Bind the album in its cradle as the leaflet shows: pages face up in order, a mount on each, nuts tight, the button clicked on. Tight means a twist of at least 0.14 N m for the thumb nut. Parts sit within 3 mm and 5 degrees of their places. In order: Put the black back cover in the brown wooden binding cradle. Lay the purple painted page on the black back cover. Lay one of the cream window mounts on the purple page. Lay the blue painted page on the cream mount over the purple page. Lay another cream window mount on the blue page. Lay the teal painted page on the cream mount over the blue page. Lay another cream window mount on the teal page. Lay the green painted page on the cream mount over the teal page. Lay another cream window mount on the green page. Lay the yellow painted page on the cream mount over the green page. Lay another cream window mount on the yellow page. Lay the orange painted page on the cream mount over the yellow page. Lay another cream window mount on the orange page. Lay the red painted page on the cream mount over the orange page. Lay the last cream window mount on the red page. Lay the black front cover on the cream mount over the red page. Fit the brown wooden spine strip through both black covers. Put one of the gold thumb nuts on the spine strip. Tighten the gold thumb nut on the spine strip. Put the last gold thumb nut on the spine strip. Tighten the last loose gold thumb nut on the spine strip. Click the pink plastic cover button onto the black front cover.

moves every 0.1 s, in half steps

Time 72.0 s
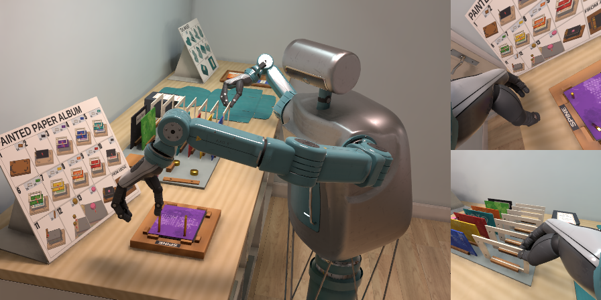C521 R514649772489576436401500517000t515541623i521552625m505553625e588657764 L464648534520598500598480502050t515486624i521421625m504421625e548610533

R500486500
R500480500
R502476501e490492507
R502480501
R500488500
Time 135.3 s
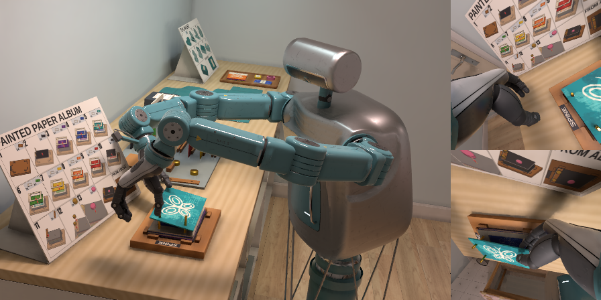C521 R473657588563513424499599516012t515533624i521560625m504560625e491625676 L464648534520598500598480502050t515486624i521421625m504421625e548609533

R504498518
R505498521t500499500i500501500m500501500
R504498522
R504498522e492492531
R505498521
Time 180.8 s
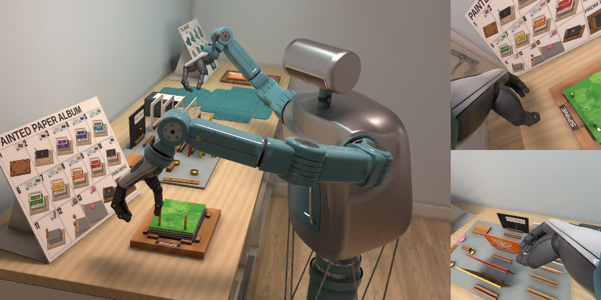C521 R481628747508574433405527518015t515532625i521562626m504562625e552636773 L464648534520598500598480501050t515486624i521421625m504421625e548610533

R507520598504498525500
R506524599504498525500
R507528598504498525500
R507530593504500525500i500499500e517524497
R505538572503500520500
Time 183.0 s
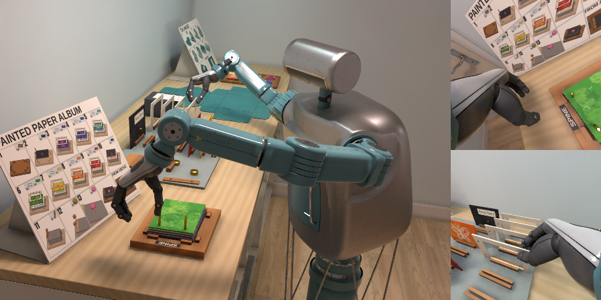C521 R482650777489576436401500517002t515539624i521556626m504556625e564649771 L464648534520598500598480502050t515486624i521421625m504421625e548610533

Rt500500501m500495500
Rt501500500i500497499m500499500
Rt502515494i499490495m500497497
Rt504530485i498482491m501493495
Rt505538478i497476487m501489493
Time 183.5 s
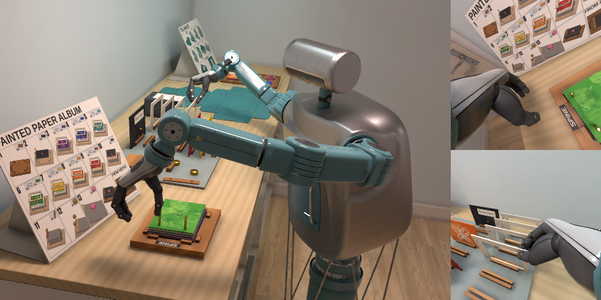C521 R482650777489576436401500517000t515540624i521552625m504554625e564649771 L464648534520598500598480502050t515486624i521421625m504421625e548610533

Rt505536479
Rt505535480i498474486m501488494
hold
hold
R500480500
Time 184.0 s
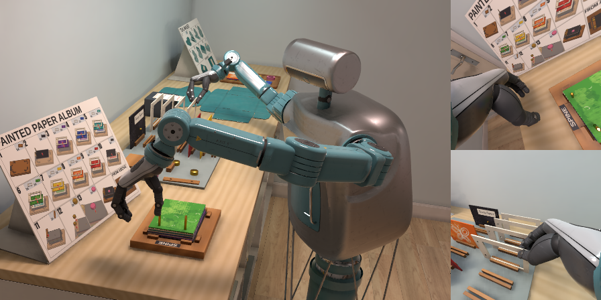C521 R482650777489576436401500517000t515541624i522552625m506553624e564649771 L464648534520598500598480502050t515486624i521421625m504421625e548610533

R501456498e482484504
R500430497
R498414496
R499410492
R496414488
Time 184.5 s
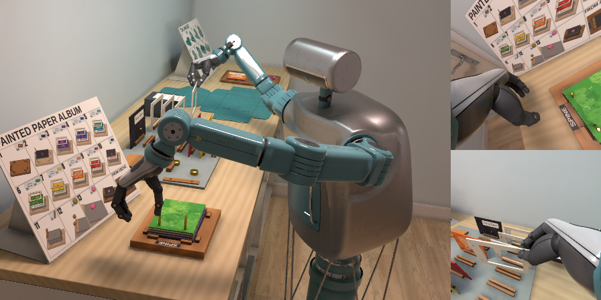C521 R482631776489576436401500517000t515541624i522552625m507554625e557641773 L464648534520598500598480502050t515486624i521421625m504421625e548609533

R497424480500500497500t505535480i497476487
R496436470499500494500
R497450456499500492500
R495462445500500490500
R493476431498500489500
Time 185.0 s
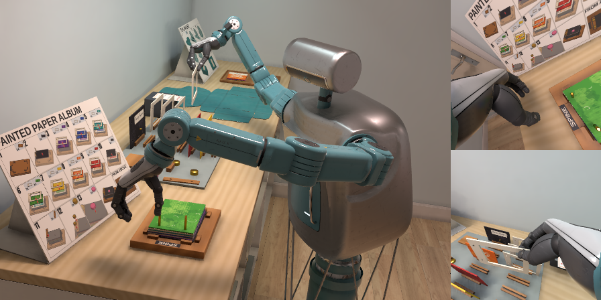C521 R481616768492576436402505517000t515541624i521552625m507554625e550632773 L464648534520598500598480502050t515486624i521421625m504421625e548609533

R492488421498500486500
R491498413497502483500
R491502408497502483500
R493502407498500486500
R493500407498500486500
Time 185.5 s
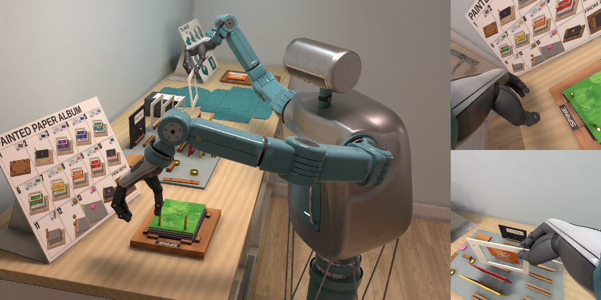C521 R479614746502576435403518518000t515541624i521552625m507554625e547630773 L464648534520598500598480502050t515486624i521421625m504421625e548609533

R491502408497502483500
R491504405497502483500t506535480m498487493
R493506407497500480500
R493508409497500480500
R491510408498502479500m503490495
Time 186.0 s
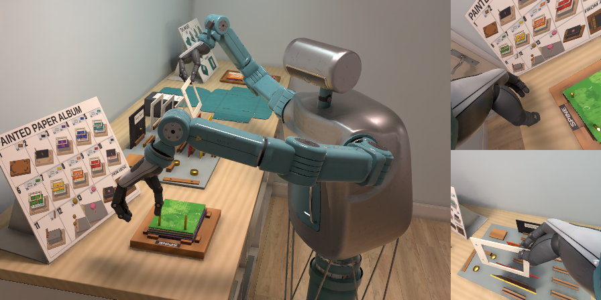C521 R478615718515573433408536519000t515541624i521552625m501553624e538624770 L464648534520598500598480502050t515486624i521421625m504421625e548609533

R492512408498502479500
R491516408496502478500
R493520409496502475500m501489494
R493520409496502475500
R494520408497502476500
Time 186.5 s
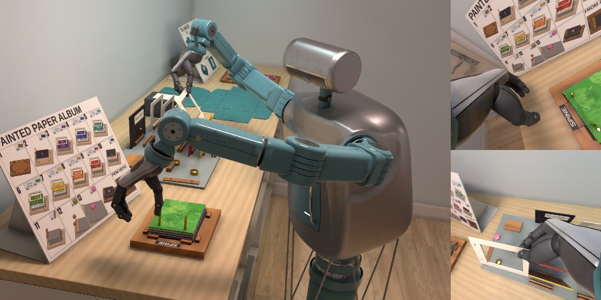C521 R476620693529567431419555519000t515541623i521552625m504553625e524618763 L464648534520598500598480502050t515486624i521421625m504421625e548609533

R494520408499502474500e449476461 Le498500499
R493522409497502473500
R495520411496504475500
R496520409496504475500
R496520409496502475500
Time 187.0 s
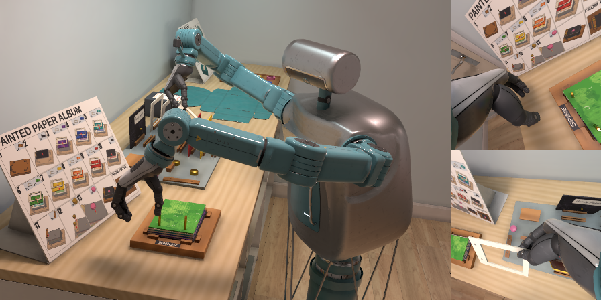C521 R476625668542556429435574520000t515541623i521552625m504553625e509613750 L464648534520598500598480502050t515486624i521421625m504421625e548609533

R496522409496502475500
R496524412497502476500
R496524412497502476500e459492437
R496524412496502478500
R496524412498502479500
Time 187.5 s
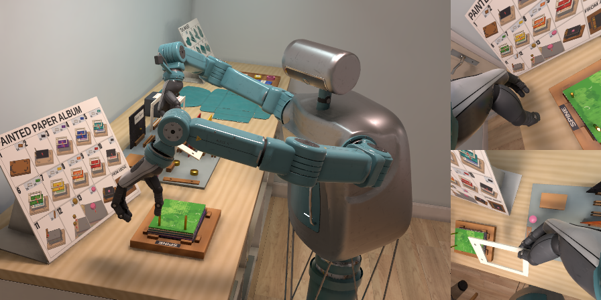C521 R475631644553543427454587518000t515541623i521552625m504553625e497611733 L464648534520598500598480502050t515486624i521421625m504421625e548610533

R498524410498504479500
R499524408498504479500
R499526408498502479500
R498526410497502480500
R498526410497502480500e485512418
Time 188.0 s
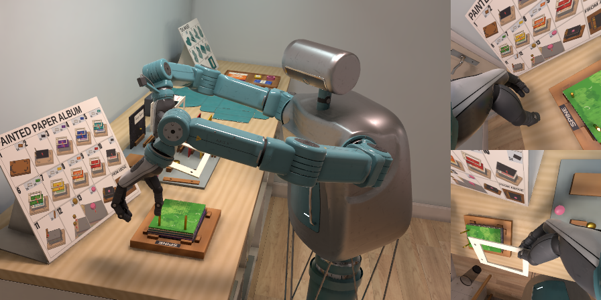C521 R475637619559531426472594518000t515541623i521552625m504553625e489614711 L464648534520598500598480502050t515486624i521421625m504421625e548609533

R500526410497502480500
R499526411497502483500
R496528412499504484500
R495526421498504489500
R497522432499502492500
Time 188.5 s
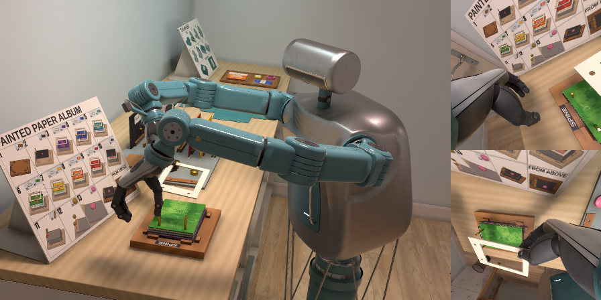C521 R474643598562521424487598517000t515541623i521552625m504553625e488619687 L464648534520598500598480502050t515486624i521421625m504421625e548609533

R497516449499502494500
R499512463
R498506482498500499500
R499500494
hold
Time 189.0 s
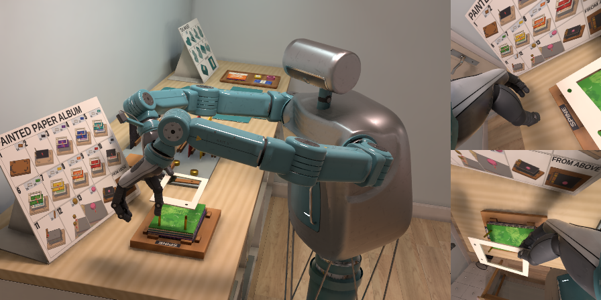C521 R474646587563518424491598516000t515541623i521552625m504553625e491621677 L464648534520598500598480502050t515486624i521421625m504421625e548609533

hold
R500504500502502501500
R500512500503500500500t505534480m501488493
R500518500506498499500
R500520500506498499500
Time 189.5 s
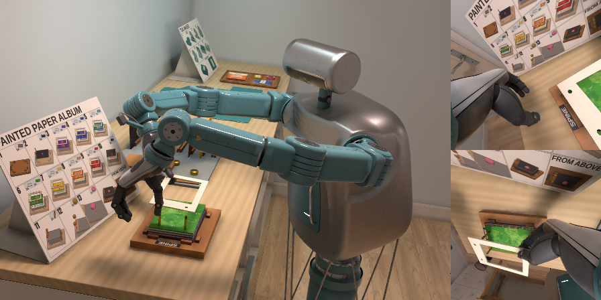C521 R474648587563519425491598518000t515542623i521552625m505553625e491622676 L464648534520598500598480502050t515486624i521421625m504421625e548609533

R500516500506500499500
R499512502
hold
hold
hold
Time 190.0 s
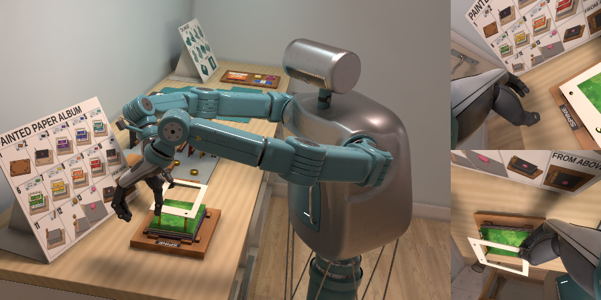C521 R474651588563521425492598520000t515542623i521552625m505553625e491623675 L464648534520598500598480502050t515486624i521421625m504421625e548609533

R500504500500498500500
R499506502
R500506500
hold
R502500501
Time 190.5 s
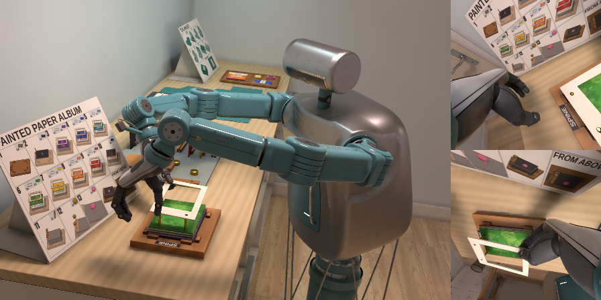C521 R474652588564521426491598520000t515542623i521552625m505553625e491623675 L464648534520598500598480502050t515486624i521421625m504421625e548609533

hold
hold
R498502499
hold
R500504500
R500506500
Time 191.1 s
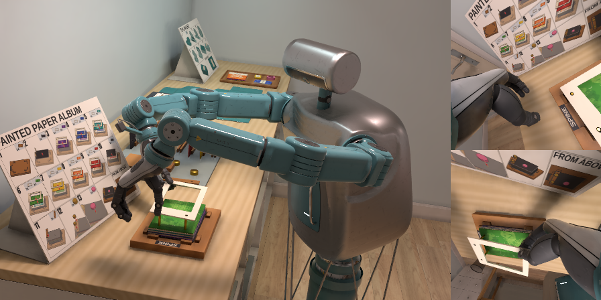C521 R474652588564521426491598520000t515542623i521552625m505553625e491623675 L464648534520598500598480502050t515486624i521421625m504421625e548609533

R499508502
R500508500
R500506500
hold
hold
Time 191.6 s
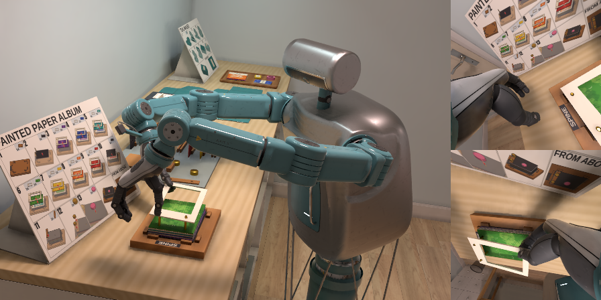C521 R474654588564521426491598520000t515542623i521552625m505553625e491624675 L464648534520598500598480502050t515486624i521421625m504421625e548609533

hold
R500502500
R500506500
R500508500t505534481i497476487m500487492
R500510500
R500510500
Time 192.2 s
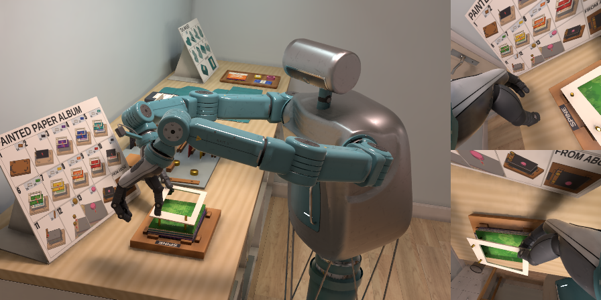C521 R474656588564521426491598520000t516541623i522552625m509553625e491625675 L464648534520598500598480502050t515486624i521421625m504421625e548609533

R499510502t504534481m496485491
R500508500
R500508500
R500506500
R500504500e500494500
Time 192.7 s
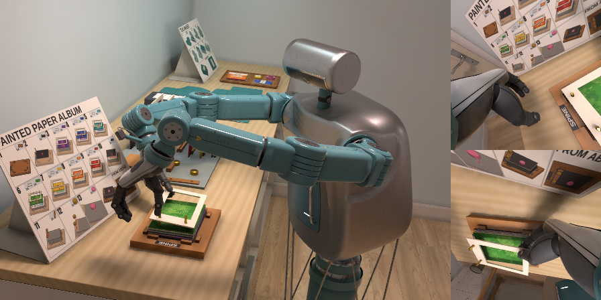C521 R474658588564521426491598520000t516541623i522552625m507554625e491626675 L464648534520598500598480502050t515486624i521421625m504421625e548609533

hold
hold
R497500500
hold
R500500500
Rt504526487i497482491m498488493
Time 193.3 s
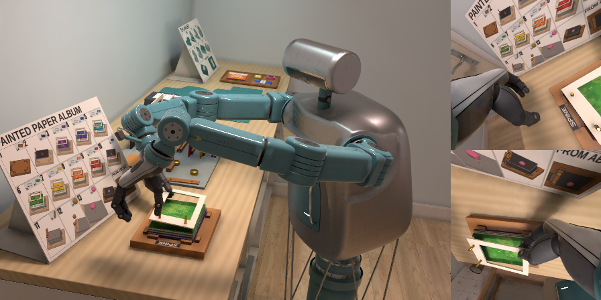C521 R474658588564521426491598520000t516541623i522552625m507554625e491626675 L464648534520598500598480502050t515486624i521421625m504421625e548609533

Rt501509497i499494498m499496498
Rt500499500i500501500m501500500
Rt500499500i499502500m501501500
Rt500499500i500502500m501502500
Rt500499500i500502500m500503500
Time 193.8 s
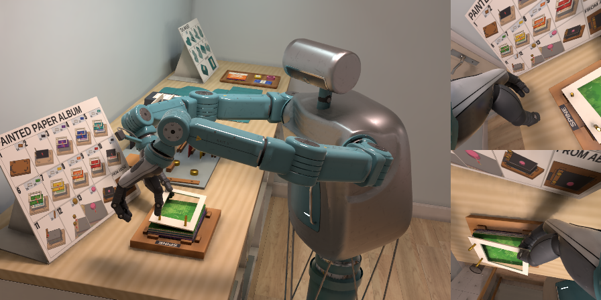C521 R474658588564521426491598520002t516539624i522555626m507555625e491626675 L464648534520598500598480502050t515486624i521421625m504421625e548609533

Rt500496500i500506500m500505500
Rt500494500m499507500
Rt500496500m499507500
Ri499501499m497508501
Ri499500500
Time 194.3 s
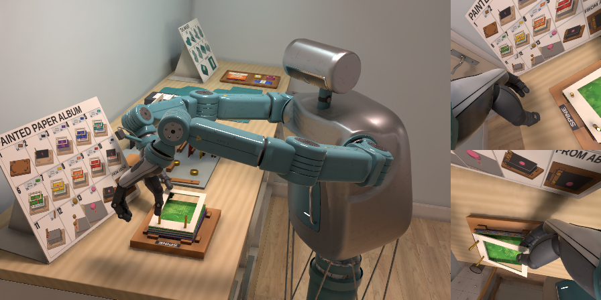C521 R474658588563521426491598520011t515534624i522560626m505559623e491625675 L464648534520598500598480502050t515486624i521421625m504421625e548609533

Ri499500500m498507503
Rm498507502
Rm498507503
R501504498
hold
R502504504
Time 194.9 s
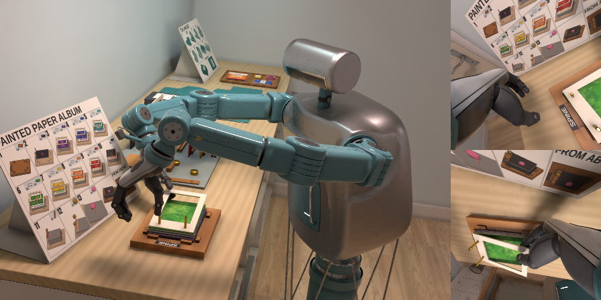C521 R474658588564521426491598520014t515534624i521560626m502563626e491625675 L464648534520598500598480502050t515486624i521421625m504421625e548609533

R503502510t500499500m501505501
R502500514
R503498520i500501500m502496499
R505498523m501494499
R505498523
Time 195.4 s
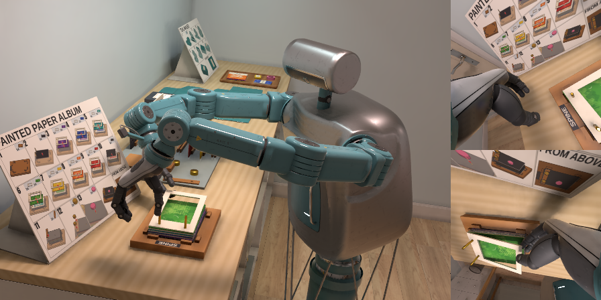C521 R475658593563521426491598520015t515533624i521561626m504563626e489626682 L464648534520598500598480502050t515486624i521421625m504421625e548609533

R505500521
R504500518
R502500514
R501500508
R501500506
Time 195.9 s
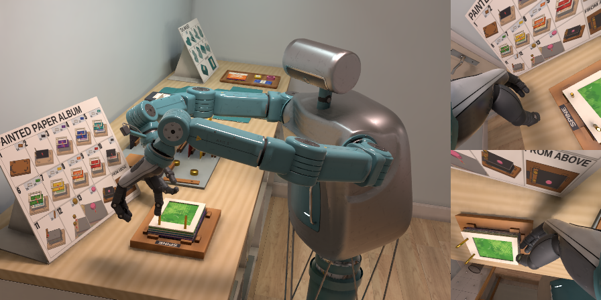C521 R475658597563521426491598520014t515533624i521561626m504562626e488626687 L464648534520598500598480502050t515486624i521421625m504421625e548609533

hold
R500500500
hold
R500498503502500501500
R502488518501500506500
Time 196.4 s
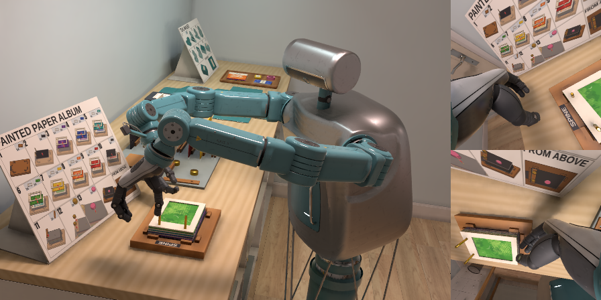C521 R476658597563521426491597520014t515533624i521561626m504562626e488626688 L464648534520598500598480502050t515486624i521421625m504421625e548609533

R502476538501498513500t500499501
R502462563501498520500
R501454582501498526500t500499500e504458591
R502448590503496527500
R505446589503496527500i500501500m500501500
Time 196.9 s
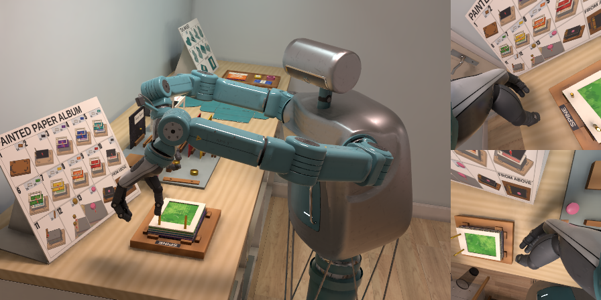C521 R476646617559536427470593521015t515532624i521561626m504562626e488617707 L464648534520598500598480501050t515486624i521421625m504421625e548609533

R505450589502496528500
R505454589502496528500
R510456590502496528500
R513460592504496530500e540478582
R516464592502496531500
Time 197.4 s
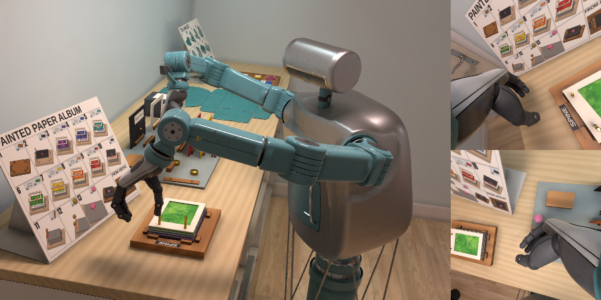C521 R478635641548552429445581522016t515532624i521562626m504562626e497611731 L464648534520598501598480501050t515486624i521421625m504421625e548609533

R519468592502496531500
R520474593504496532500
R522476594504496532500
R525478593503496534500
R526480595503496534500
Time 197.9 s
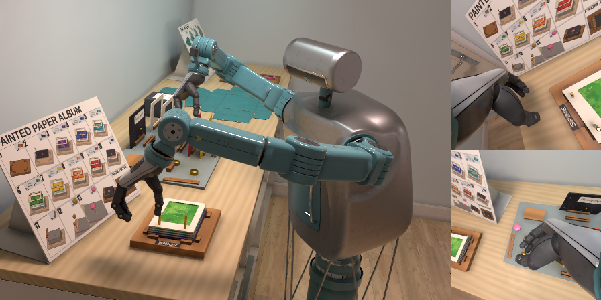C521 R483629667531566432422559521016t515532624i521562626m504562626e512612753 L464648534520598501598480501050t515486624i521421625m504421625e548609534

R527484593504494532500
R526488592504494532500
R526494592502496531500
R527498593502498531500
R526506595502496528500e599564541
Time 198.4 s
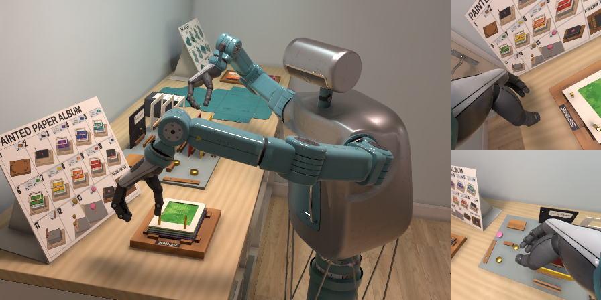C521 R490627692512574434407532520016t515532624i521562626m504562626e536623769 L464648534520598500598480501050t515486624i521421625m504421625e548609534

R526512595503496527500i500499500m500499500
R526520595503496527500e608576517 Le498502499
R528522596503496527500
R527528597501498526500e607582490
R524532591503498524500i500499500
